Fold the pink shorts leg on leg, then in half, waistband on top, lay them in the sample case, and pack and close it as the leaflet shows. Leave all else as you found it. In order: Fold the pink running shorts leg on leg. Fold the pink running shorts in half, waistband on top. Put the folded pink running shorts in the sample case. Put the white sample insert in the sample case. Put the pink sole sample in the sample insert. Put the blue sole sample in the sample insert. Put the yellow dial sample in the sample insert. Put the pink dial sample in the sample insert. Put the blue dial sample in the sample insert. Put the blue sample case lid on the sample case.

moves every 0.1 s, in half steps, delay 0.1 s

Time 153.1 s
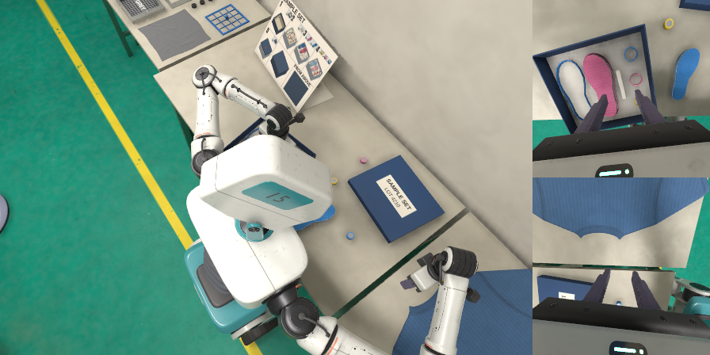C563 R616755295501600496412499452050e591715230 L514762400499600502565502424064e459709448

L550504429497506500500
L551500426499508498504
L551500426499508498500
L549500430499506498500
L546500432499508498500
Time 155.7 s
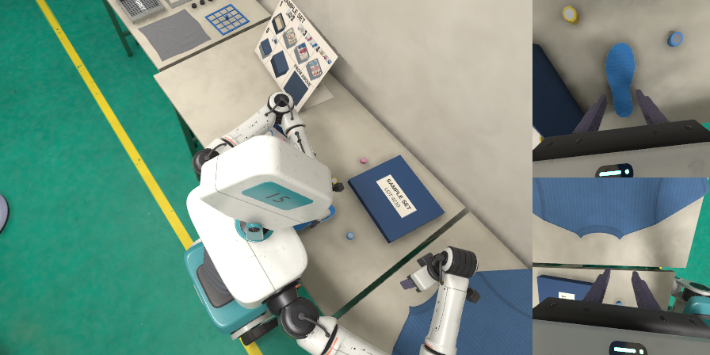C563 R616755295501600497412499452050e591715230 L543790357499600501551501414068e515717427

L502526499
L500522500
L500518500
hold
hold
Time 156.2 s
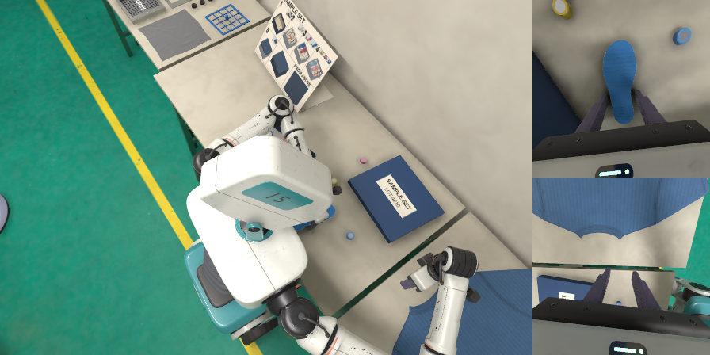C563 R616755295501600497412499452050e591715230 L543796357500600500551500414063e515721427

L500500500500500500503
hold
hold
L500500500500500500496
hold
hold
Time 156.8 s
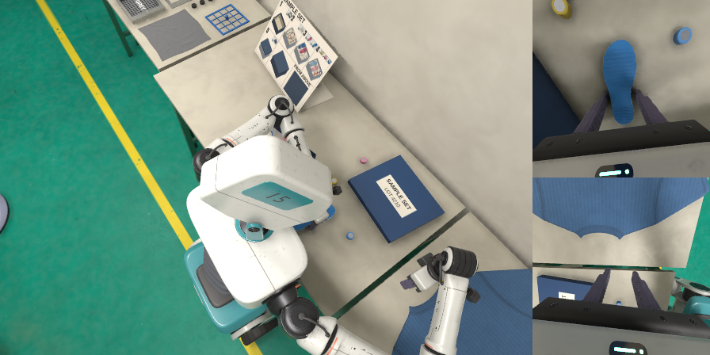C563 R616755295501600497412499452050e591715230 L543796357500600500551500414066e515721427

L500500500500500500460
L500500500500500500460
L500500500500500500460
L500500500500500500490
L500500500500500500490
L500500500500500500490
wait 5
L500494500
L499488498
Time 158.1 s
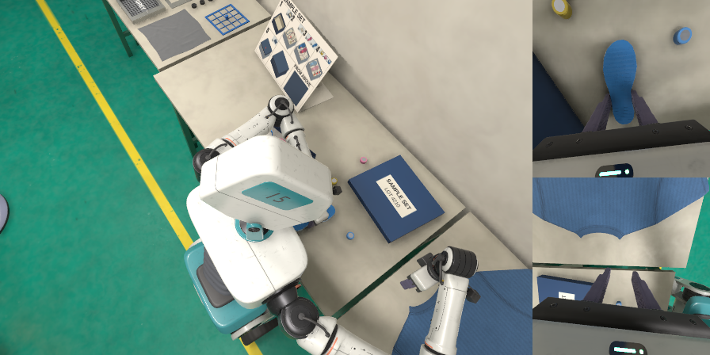C563 R616755295501600497412499452050e591715230 L543796357500600500551500414047e515721427

L499480498
L500474500
L500470500
L498466501
L498460501
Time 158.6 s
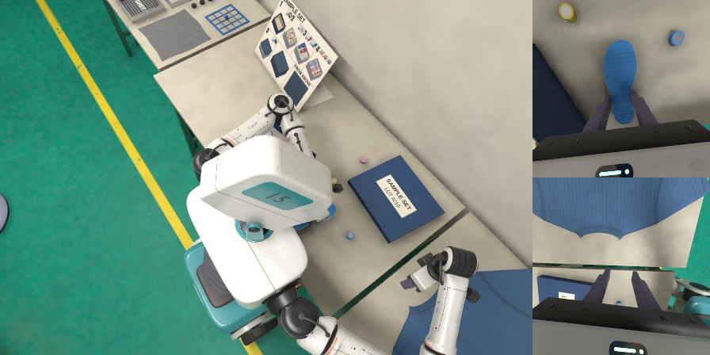C563 R616755295501600497412499452050e591715230 L542790357500600500551500414047e515718427

L498454501500500503500
L501450502
L500446503
L498440510e493460503
L495434517500498500500
